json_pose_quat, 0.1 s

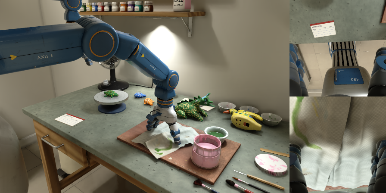R 608 -323 41, 0 1 -100, 19 98 1, 115, tips 0 -70 116, 15 69 118, -15 70 118. L 514 50 298, 0 0 -100, 0 -100 0, 115, tips 0 72 116, 15 -71 117, -15 -71 117. Camera -23 -741 491, 72 59 -37, 63 -78 -1
{"right": {"position": [0.608, -0.323, 0.041], "rotation": [0.001, 0.094, 0.996, 0.004], "gripper": 0.115, "thumb": [0.000, -0.070, 0.116], "index": [0.015, 0.069, 0.118], "middle": [-0.015, 0.070, 0.118]}, "left": {"position": [0.514, 0.050, 0.298], "rotation": [0.000, -1.000, 0.000, 0.001], "gripper": 0.115, "thumb": [0.000, 0.072, 0.116], "index": [0.015, -0.071, 0.117], "middle": [-0.015, -0.071, 0.117]}}

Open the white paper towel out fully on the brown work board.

{"right": {"position": [0.605, -0.324, 0.052], "rotation": [0.001, 0.092, 0.996, 0.004], "gripper": 0.102, "thumb": [0.000, -0.060, 0.120], "index": [0.015, 0.062, 0.121], "middle": [-0.015, 0.061, 0.120]}}
